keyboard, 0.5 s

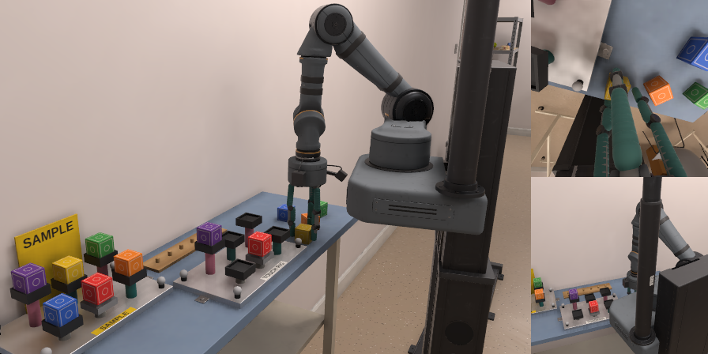R 109 517 1207, 0 100 0, -57 0 82, 53. Base. Camera 543, 0 29 96, 100 0 0

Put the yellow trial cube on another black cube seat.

> x10
